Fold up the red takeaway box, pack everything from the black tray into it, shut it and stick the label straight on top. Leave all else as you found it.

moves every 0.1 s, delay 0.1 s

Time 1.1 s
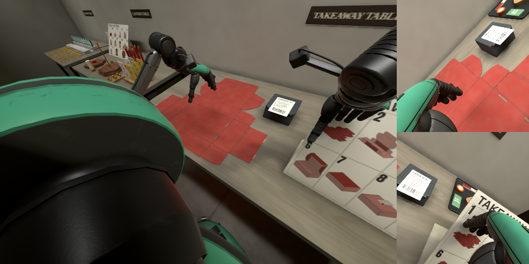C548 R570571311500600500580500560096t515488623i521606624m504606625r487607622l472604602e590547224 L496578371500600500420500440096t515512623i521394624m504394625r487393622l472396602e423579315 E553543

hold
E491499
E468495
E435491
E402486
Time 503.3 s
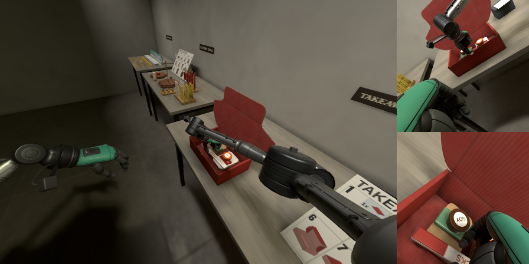C539 R517629378500600500585500552014t515527624i515566625m507544565r490541557l478542552e552567301 L430606327513599511423517439021t515471624i521435625m504435625r487435621l473433609e378569229 E495535

R498459499500500500500m500500502l501498505
R495456496501497499500m499500502r500500502l500500503
R492455492502494498500i500501500m499500502r500500502e513485506
R490456486503491496500r500500502l500500502
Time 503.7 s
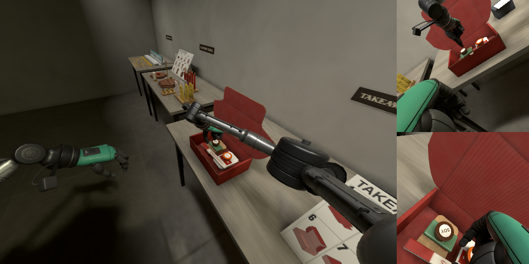C539 R516611377501600502584498555015t515526624i515568625m506544569r490540563l478540557e557561303 L430606327513599511423517439021t515471624i521435625m504435625r487435621l473433609e378570229 E495535

R488457480504488495500m500500502r500500502
R487461477504485495500m500500502r500500502
R487464477505484495500m500500502r500500502l500500501
R487468477505484495500m500500502
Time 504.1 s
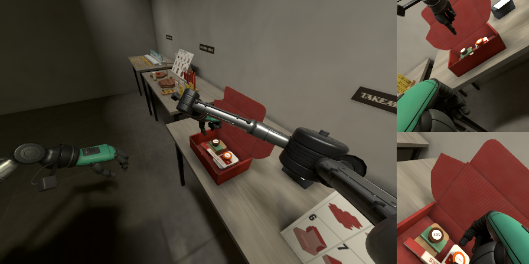C539 R511592369507599509571489569016t515526624i515569625m506544572r490540565l478539559e564557304 L430606326513599511423517439021t515471624i521435625m504435625r487435621l473433609e378569229 E495535

R487471476505484495500e512488501
R487472476505484496500
R488474476505484497500m500500501
R488476477505483497500
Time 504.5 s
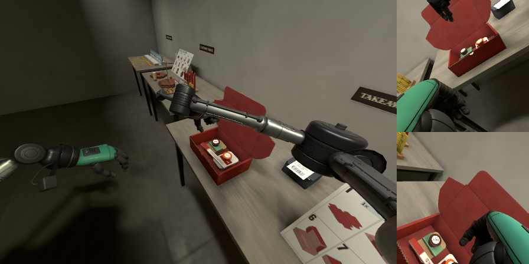C539 R506581360510598519554479582016t515526624i515569625m506544573r490540566l478540559e568553304 L430606327513599511423517439021t515471624i521435625m504435625r487435621l473433609e378569229 E495535

R489477477505483498500
R489476477505484498500
R489475477505483498500
R490475478504483498500e510487499
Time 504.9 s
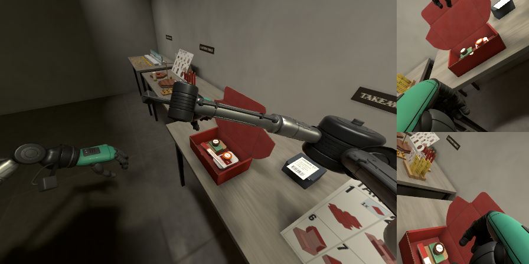C539 R500569349507595530528469591016t515526624i515569625m506544574r490540566l478540559e573549303 L430606327513599511423517439021t515471624i521435625m504435625r487435621l473433609e378569229 E495535

R490475478504483498500
R490476477505483499500
R490477478505484499500
R492482483504488499500
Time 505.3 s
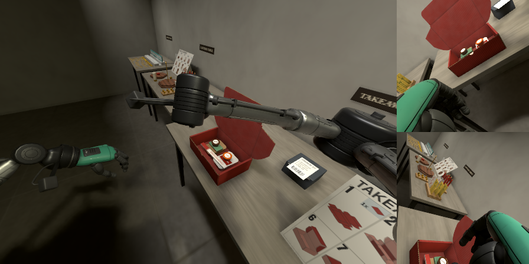C539 R495558340500592538503462592016t515526624i515569625m506544574r490540566l478540559e577545303 L430606327513599511423517439021t515471624i521435625m504435625r487435621l473433609e378570229 E495535

R494488488502491500500
R497494494501495500500
hold
hold
